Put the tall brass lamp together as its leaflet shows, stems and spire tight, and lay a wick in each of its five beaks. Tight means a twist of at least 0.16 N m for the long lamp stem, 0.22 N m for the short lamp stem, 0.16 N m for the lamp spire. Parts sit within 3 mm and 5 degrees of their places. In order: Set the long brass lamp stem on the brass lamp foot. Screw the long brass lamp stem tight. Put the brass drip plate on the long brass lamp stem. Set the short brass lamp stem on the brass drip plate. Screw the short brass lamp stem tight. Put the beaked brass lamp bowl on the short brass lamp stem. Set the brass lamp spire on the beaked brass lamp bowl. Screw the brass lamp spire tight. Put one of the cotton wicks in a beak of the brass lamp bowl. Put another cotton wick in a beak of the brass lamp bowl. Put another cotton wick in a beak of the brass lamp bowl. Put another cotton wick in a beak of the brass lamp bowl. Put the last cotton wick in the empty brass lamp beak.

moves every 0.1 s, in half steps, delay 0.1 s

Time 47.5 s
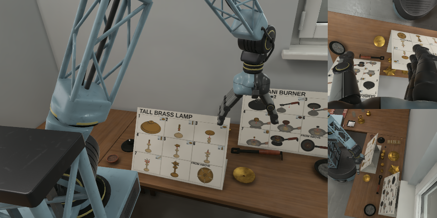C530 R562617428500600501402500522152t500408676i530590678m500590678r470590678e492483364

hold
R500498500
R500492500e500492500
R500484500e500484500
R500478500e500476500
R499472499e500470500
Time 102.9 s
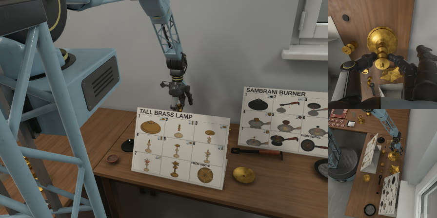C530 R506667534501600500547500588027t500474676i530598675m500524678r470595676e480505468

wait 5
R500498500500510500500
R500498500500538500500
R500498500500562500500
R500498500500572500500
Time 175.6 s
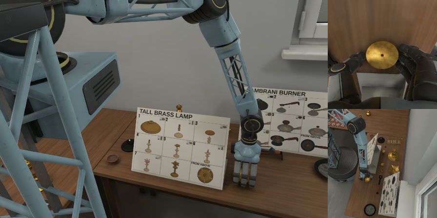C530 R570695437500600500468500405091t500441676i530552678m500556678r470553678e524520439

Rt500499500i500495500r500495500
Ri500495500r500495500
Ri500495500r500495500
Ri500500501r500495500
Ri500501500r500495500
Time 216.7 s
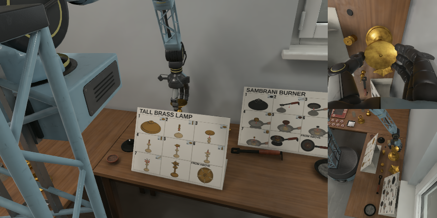C530 R506655534504600507532492594085t500442676i530540678m500549678r470540678e486491465

R500502500
R500502500
R500502500
R500502500
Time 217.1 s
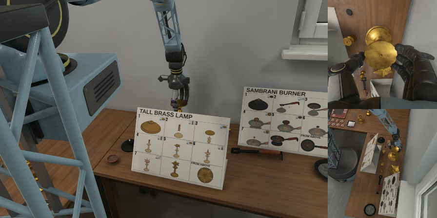C530 R506656534504600507532492594085t500442676i530540678m500549678r470540678e486492465

R500502500
R500502500
R500502500
R500502500
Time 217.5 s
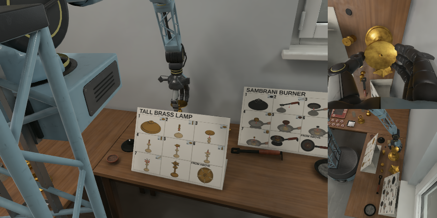C530 R506657534504600507532492594084t500442676i530540678m500549678r470540678e486493465

R499502499
R500502497
R500504497
hold
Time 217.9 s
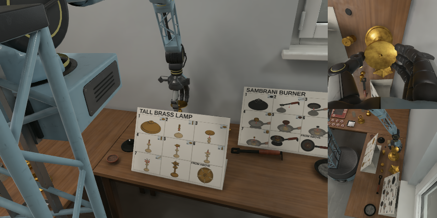C530 R506657534504600507532492594084t500442676i530540678m500549678r470540678e486494465

R500498500
hold
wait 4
R500500500t500516500i500494499r500494499
Rt500510502i500500501m500496501r500499500
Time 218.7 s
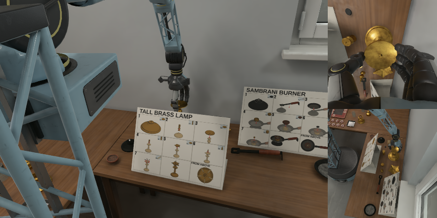C530 R506657534504600507532492594084t500442676i530540678m500549678r470540678e486494465

Rt500497505i500527503m500509504r500521505
Rt500479504i500554497m500528503r500558495
R500502500t500469499i500568484m500534499r500573481
Rt500473496i500555477m500524497r500558476
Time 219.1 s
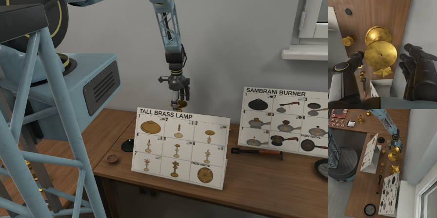C530 R506657535504600507532492594116t500430680i530581680m500569682r470580680e486494465

Rt500486497i500524486m500516497r500526485
Rt500493498i500514489r500512491
Rt500496499i500507494
Rt500498499m500499500
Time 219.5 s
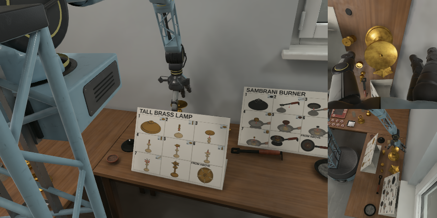C530 R506657534504600507532492594152t500410677i530622660m500591678r470623659e486494465

R500494500497500500500t500503499m500495500
R500488500497502500500t500507500m500492500
R499476499496504501500t500509499m500491499
R500464494494506503500t500510499m500490499
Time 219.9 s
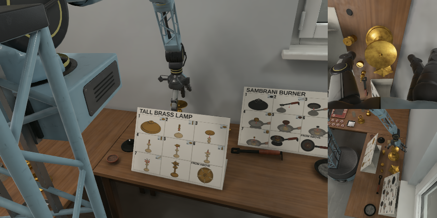C530 R506656534504600506533494594146t500414676i530624657m500583679r470625657e485493465

R500454494493508504500t500509500m500490500
R499450493493510504500t500508500m500490500
R496458490494514503500t500506500m500490500
R494468486496520501500t500506500m500489500
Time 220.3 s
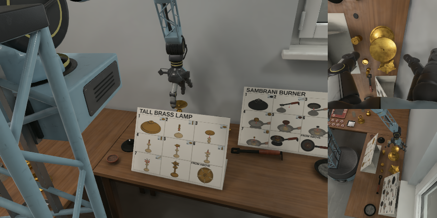C530 R506646533501600501539498592122t500425676i530624657m500570678r470625657e485486464

R490482476497526503500t500507499m500489500
R490490473499530501500t500508499m500489500
R487496470499532501500t500508500m500489500
R486494472500532500500t500508500m500489500
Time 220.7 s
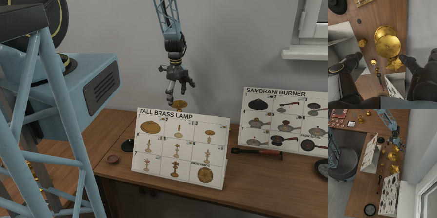C530 R504643528500600500557500582100t500433676i530625657m500557678r470625657e483480463

R487494470499532499500t500509500m500489500
R489492469499532499500t500509500m500489500
R490492470500530500500t500509500m500495500
R489494472500530500500t500509500m500495500
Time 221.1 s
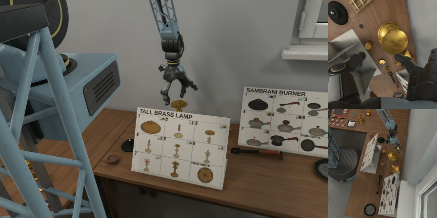C530 R501641522501600499575500566078t500443676i530625657m500543678r470625657e479475464

R490496470499532501500t500509500
R489494472499532501500t500510500m500497500
R489492472500530500500t500501500m500497500
R489494472500530500500t500508499i500496503m500485497r500497502
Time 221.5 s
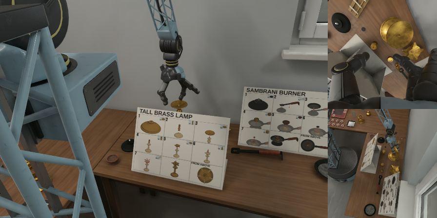C530 R499640515500600499588500547064t500453676i530625657m500540678r470625657e477471463

R489494472500532500500t500502500i500500499m500499500r500500499
R487496470499530499500t500505500i500501499m500504501r500501499
R487506473499524499500
R489522475499516501500
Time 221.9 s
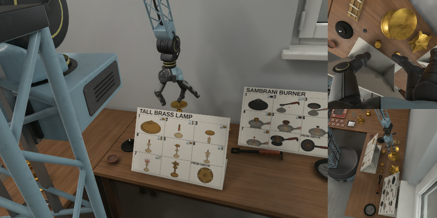C530 R497639509500600499596500527058t500457676i530624657m500538678r470625657e473467463

R490538476499508501500m500501500
R490548479
R489552483
R491554486
